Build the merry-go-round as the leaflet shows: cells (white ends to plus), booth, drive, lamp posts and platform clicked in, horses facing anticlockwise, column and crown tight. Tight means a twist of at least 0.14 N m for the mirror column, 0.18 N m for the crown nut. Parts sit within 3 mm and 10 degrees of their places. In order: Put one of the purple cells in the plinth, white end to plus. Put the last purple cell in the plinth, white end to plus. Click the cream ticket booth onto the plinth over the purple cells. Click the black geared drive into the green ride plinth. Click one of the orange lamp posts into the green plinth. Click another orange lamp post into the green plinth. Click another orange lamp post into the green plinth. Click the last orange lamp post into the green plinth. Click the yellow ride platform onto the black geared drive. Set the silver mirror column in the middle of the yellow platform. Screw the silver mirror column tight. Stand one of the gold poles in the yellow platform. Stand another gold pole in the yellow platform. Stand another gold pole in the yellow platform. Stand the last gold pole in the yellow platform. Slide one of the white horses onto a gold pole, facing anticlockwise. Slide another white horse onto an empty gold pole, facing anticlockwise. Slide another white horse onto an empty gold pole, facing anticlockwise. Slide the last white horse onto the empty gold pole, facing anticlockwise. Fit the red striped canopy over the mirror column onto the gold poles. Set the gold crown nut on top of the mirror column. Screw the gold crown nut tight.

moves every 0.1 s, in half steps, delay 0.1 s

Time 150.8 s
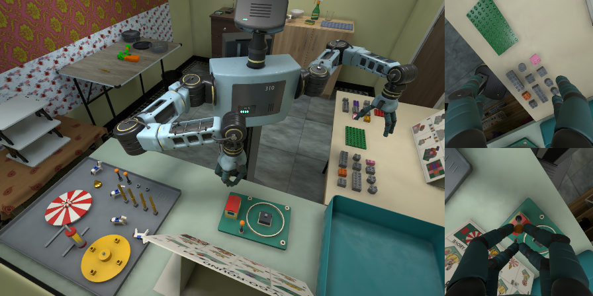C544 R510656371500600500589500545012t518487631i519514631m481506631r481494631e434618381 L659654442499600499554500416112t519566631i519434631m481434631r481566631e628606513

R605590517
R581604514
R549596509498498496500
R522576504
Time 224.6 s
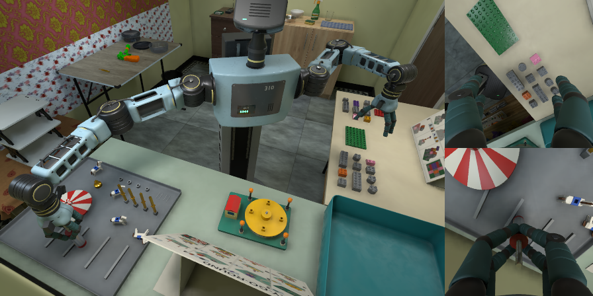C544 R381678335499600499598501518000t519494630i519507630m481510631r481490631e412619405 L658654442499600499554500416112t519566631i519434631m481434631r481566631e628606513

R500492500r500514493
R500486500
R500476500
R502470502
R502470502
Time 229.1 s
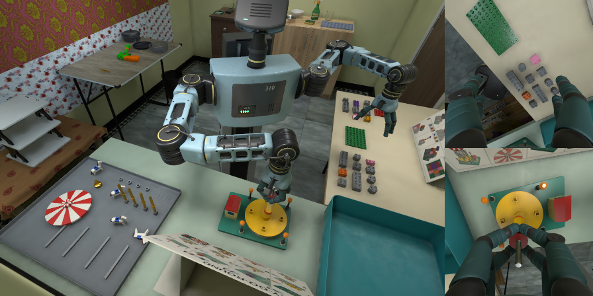C544 R540660357501600501414500550000t520494630i519507630m481508630r481490630e465616369 L659654442499600499554500416112t519566631i519434631m481434631r481566631e628606513

hold
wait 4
R496498500
hold
hold
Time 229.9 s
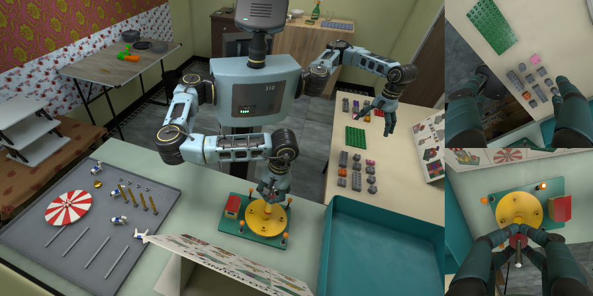C544 R540660357501600501414501550000t520494630i519507630m481508630r481490630e465616369 L659654442499600499554500416112t519566631i519434631m481434631r481566631e628606513

hold
R496502500502500502500
R494504500
R494506500
hold
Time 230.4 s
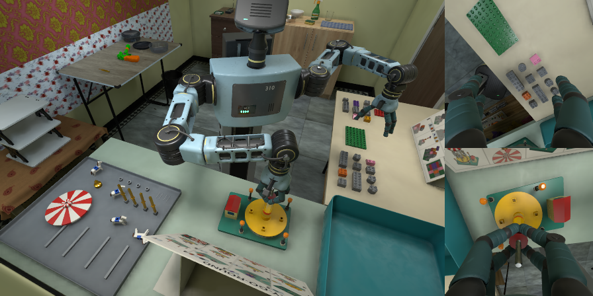C544 R540661357500600501414499550000t520494630i519507630m481508630r481490630e465616369 L659654442499600499554500416112t519566631i519434631m481434631r481566631e628606513

R496502502
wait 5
R500498502500500498500
hold
hold
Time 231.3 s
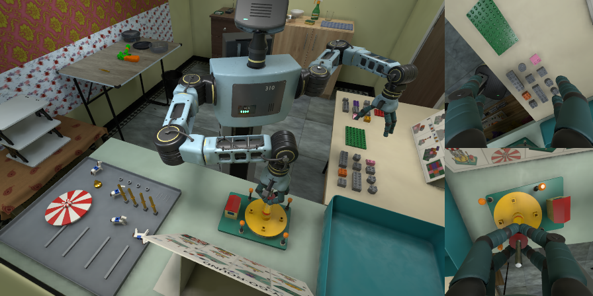C544 R540661357500600502414499550000t520494630i519507630m481508630r481490630e465616369 L659654442499600499554500416112t519566631i519434631m481434631r481566631e628606513

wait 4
R498500502
R498504502
R498508502
R498510500
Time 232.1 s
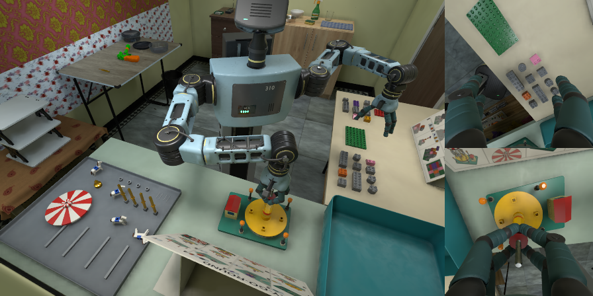C544 R540661357501600502414500550000t520494630i519507630m481508630r481491630e464617369 L659654442499600499554500416112t519566631i519434631m481434631r481566631e628606513

R498510500
R498510502
R498510502
R498498502
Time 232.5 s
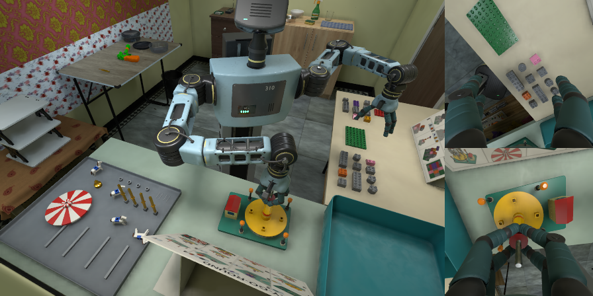C544 R540663357501600501414500550000t520495630i519507629m481508630r481491630e464617369 L659654443499600499554500416112t519566631i519434631m481434631r481566631e628606513

hold
hold
hold
hold
hold
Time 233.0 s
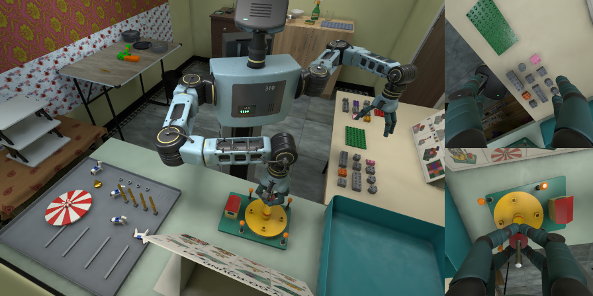C544 R540663357501600502414500550000t520495630i519507629m481508630r481491630e464617369 L659654442499600499554500416112t519566631i519434631m481434631r481566631e628606513

R498498502500508500500
R498500502500544500500
R498500502500586500500
R498502502500620500500
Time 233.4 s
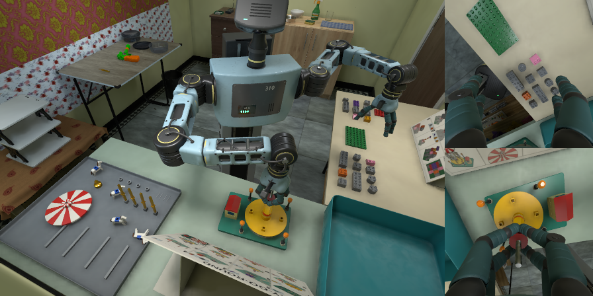C544 R540663357501600501420500560000t520495630i519507629m481508630r481491630e465617369 L659654442499600499554500416112t519566631i519434631m481434631r481566631e628606513

R498502500500636500500
R498502500500642500500
R498502500500644500500
R498502502500644502500
